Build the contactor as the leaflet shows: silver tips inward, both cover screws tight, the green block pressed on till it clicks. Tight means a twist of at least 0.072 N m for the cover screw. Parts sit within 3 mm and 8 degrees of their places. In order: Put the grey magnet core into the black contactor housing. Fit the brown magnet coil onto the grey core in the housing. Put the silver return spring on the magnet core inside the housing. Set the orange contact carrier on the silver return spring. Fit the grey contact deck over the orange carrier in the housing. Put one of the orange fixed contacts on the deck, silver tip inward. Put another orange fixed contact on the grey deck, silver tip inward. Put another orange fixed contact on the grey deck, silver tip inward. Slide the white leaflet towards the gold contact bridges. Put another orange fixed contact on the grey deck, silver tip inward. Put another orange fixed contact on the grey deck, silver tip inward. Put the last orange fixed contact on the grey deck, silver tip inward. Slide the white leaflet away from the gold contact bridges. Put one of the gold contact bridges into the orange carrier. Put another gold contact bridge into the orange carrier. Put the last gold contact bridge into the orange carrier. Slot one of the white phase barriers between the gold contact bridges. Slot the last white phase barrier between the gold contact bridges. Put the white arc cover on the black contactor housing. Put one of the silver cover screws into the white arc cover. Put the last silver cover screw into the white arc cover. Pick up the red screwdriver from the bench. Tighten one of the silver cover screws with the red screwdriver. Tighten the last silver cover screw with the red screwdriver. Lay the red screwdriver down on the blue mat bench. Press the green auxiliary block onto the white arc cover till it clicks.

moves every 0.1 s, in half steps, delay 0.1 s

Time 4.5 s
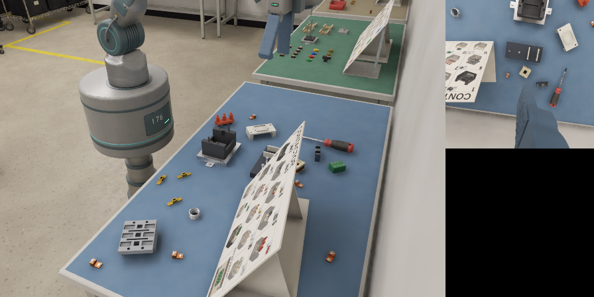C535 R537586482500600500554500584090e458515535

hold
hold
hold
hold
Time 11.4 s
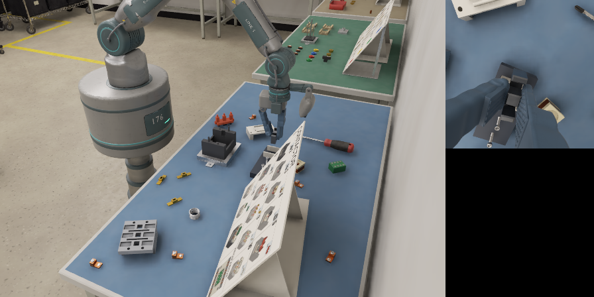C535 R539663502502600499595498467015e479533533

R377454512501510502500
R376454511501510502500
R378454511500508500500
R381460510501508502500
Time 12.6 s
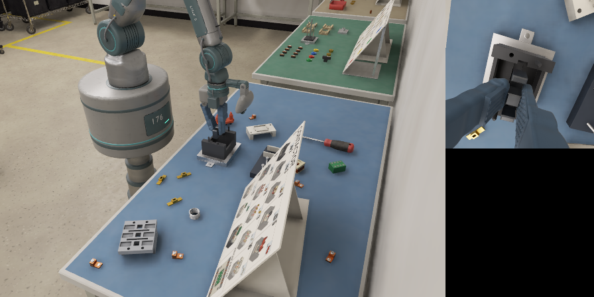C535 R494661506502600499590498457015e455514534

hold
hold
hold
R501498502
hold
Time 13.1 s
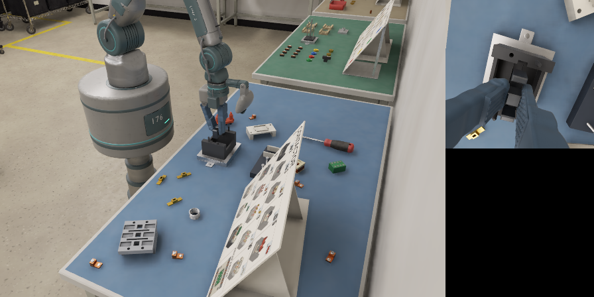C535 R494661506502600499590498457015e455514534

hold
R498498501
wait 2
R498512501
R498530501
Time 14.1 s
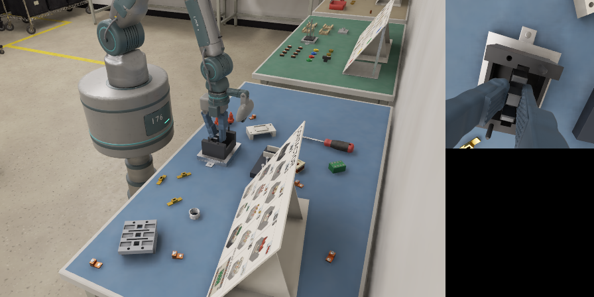C535 R494670506502600500590498457015e461519530

R498516501
hold
R498496501
hold
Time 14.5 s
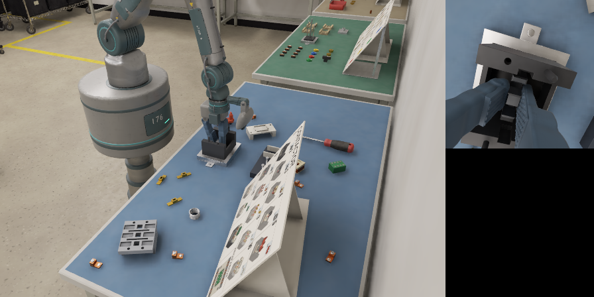C535 R494675506501600500590499457015e464523528

hold
R501500502
R500504500500498500500
R500508500
R498508501
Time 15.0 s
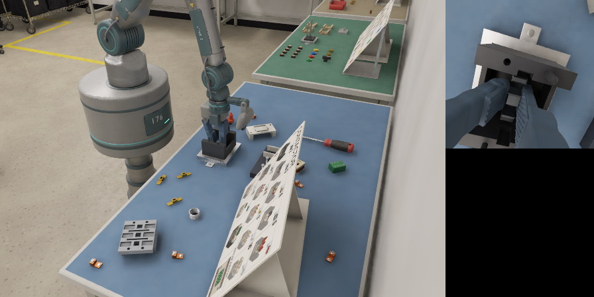C535 R494676506501600500590499457015e464523528

R499508503
R497508504
R498506501
hold
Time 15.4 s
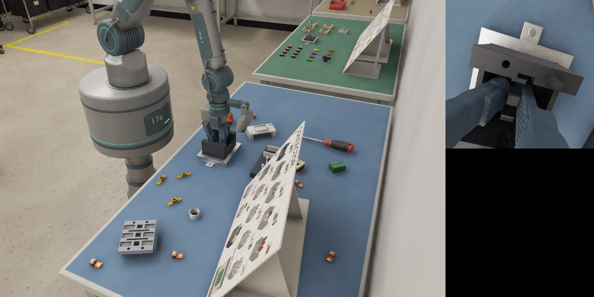C535 R495678506501600500591499458015e466525527

R498498501
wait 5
R498498501500500500515
R498498501500500500506
hold
hold
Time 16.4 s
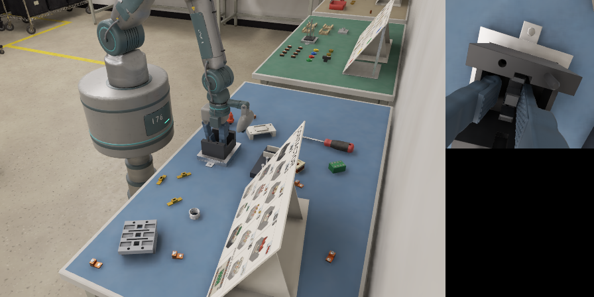C535 R495678505501600500591499458025e466525527

hold
hold
hold
hold
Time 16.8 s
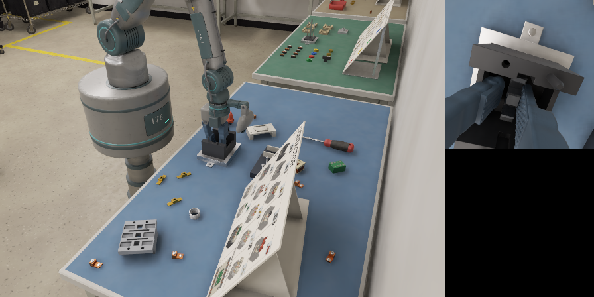C535 R494678506501600500591499458021e466525527

R500494500
R500490500
R500480500
R498470501
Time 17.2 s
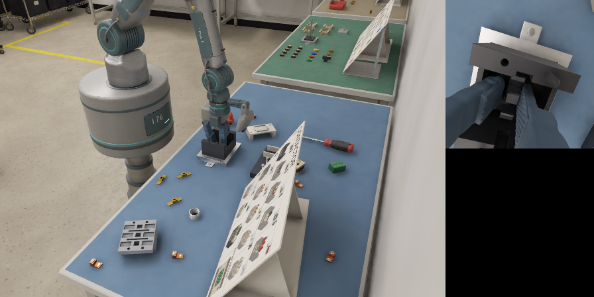C535 R495677505501600500591499458021e466524527

R498456501
R499446503
R499442503
R498442501
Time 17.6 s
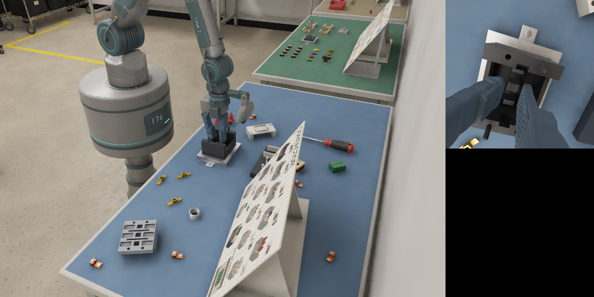C535 R495668505501600500591499458021e461519530

R498442501
R502442499
R519440493500504500500
R543446482500508500533
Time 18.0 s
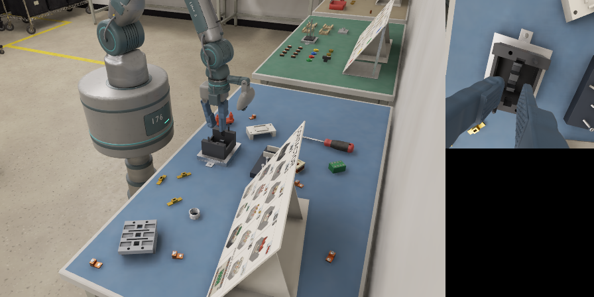C535 R495657505501600500591499458021e454512535

R576476468500512500500
R600512459501516502500
R614534454501520502500
R617534455500520500500
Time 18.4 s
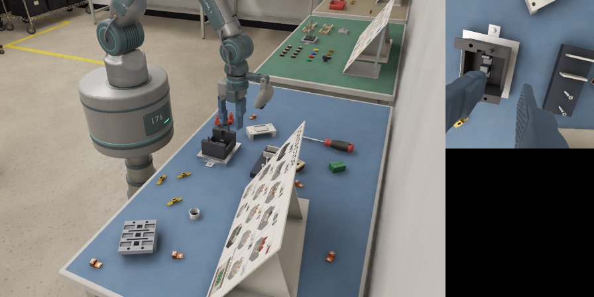C535 R512654498500600500586500449054e458515534

R614532453499520498500
R615532452499520498500
R615534452500520497500
R616534453500520497500
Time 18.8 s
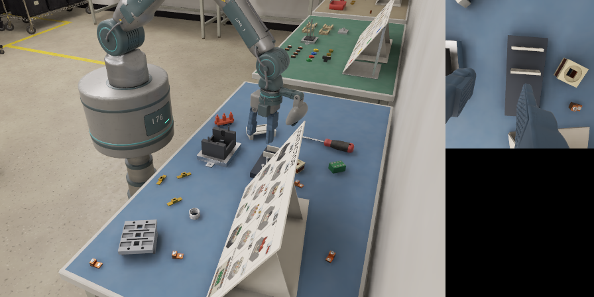C535 R535661488499600500578501438054e474531527

R611536455497520497500
R599540460497520497500
R564546474
R530546487
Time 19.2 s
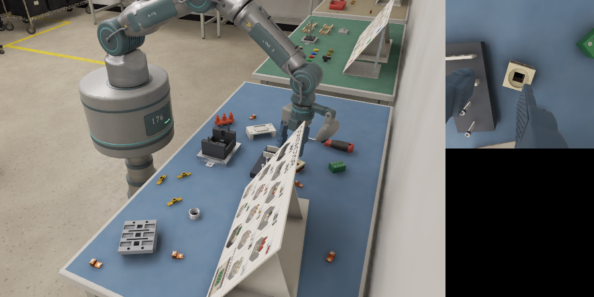C535 R557669479499600500569501427054e486552522

R506528497
R500510500
hold
hold
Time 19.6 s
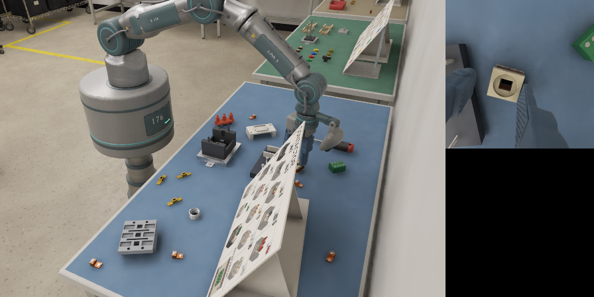C535 R559675479500600500569500427054e489559521

R499510501
R499520501500502500500
R499526501
R500522500
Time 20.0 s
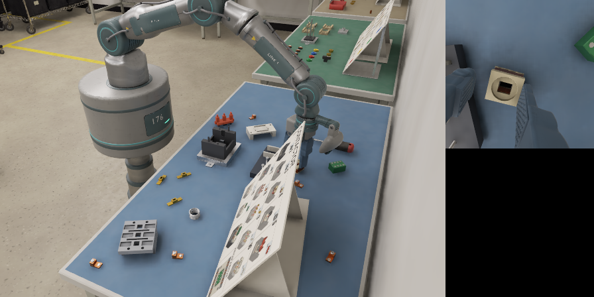C535 R559677478500600500568500427054e490561520

R497522503501500499460
R496522504501500501460
R495522506501500501460
R495522506501500501460
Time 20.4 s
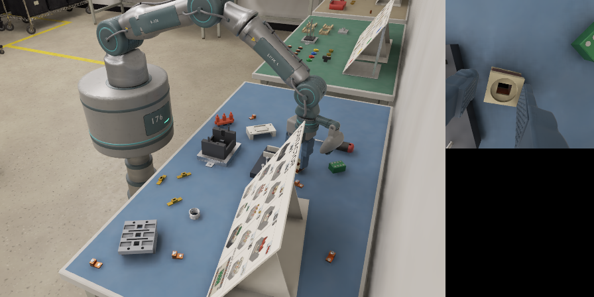C535 R560677478501600499568499427051e490562520

R495522506503500500490
R496522504501500501489
R495522506
hold
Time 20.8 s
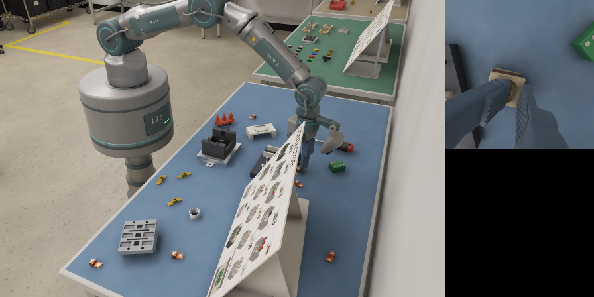C535 R560677478501600499568499427023e490562520

hold
hold
hold
hold
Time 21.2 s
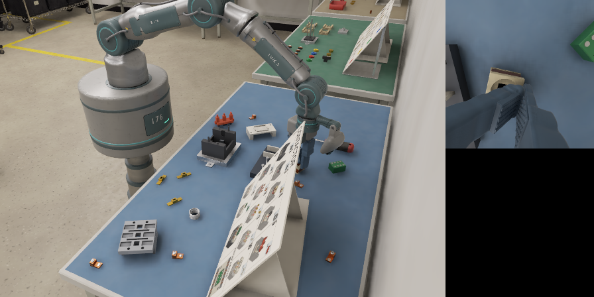C535 R560677478501600499568499427000e490563520

hold
hold
R499498501500500500500
hold
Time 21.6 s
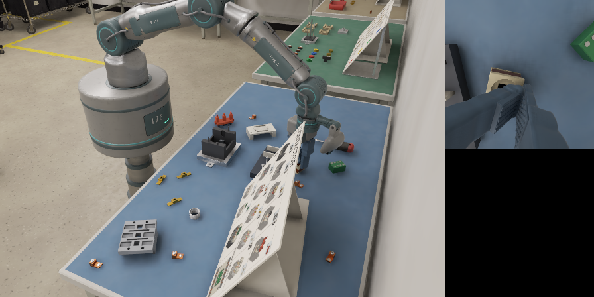C535 R560677478501600499568499427000e490562520

hold
hold
hold
hold
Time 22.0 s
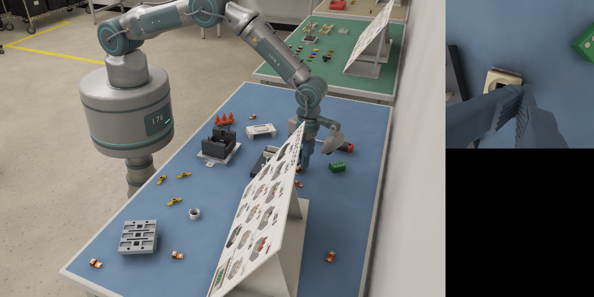C535 R560677478501600499568499427000e490562520

hold
R499498501500500500540
R499498501500500500540
R497498500500500500540
R497496500500500500540
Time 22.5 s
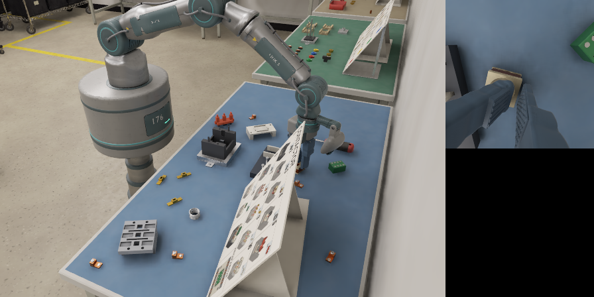C535 R560677478501600499568499427010e490562520

R497496500500500500519
hold
hold
R495500506
R488504510503500500500
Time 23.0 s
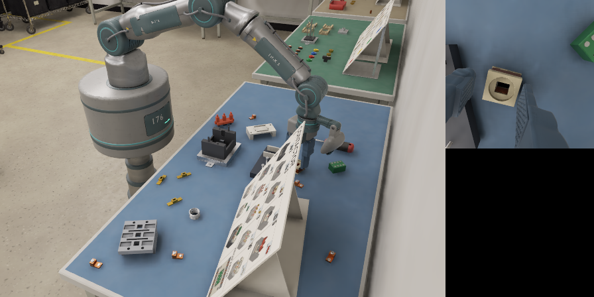C535 R560677478500600499568499427054e490562520

R488504510
hold
R497498503
hold
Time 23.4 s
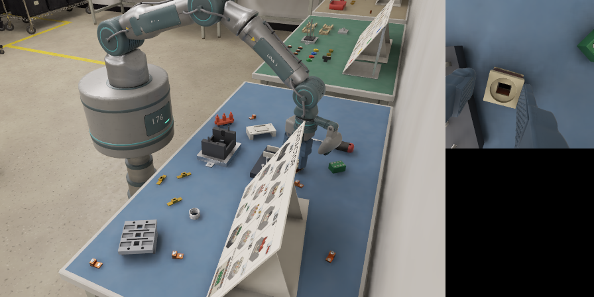C535 R559678479500600500568500427054e490561520

hold
R500486500
R501476499499500501500
R503478497
R500490500
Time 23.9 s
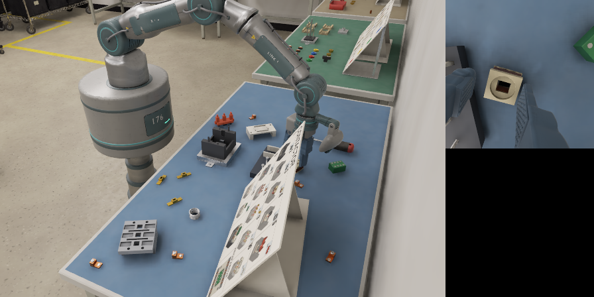C535 R559675479500600500568500427054e490560521

hold
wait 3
R494500503
R493504505
R493510505
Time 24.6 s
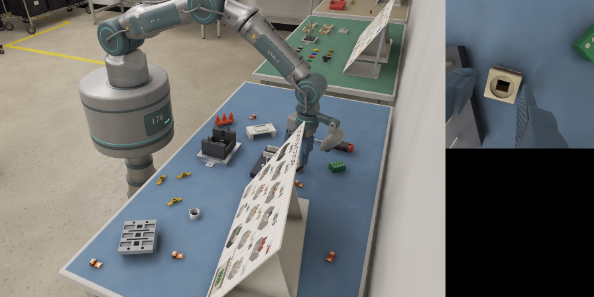C535 R559675479500600500568500427054e490560521

R497516503
R499520501
R499522501501500499460
R497522503500500500460
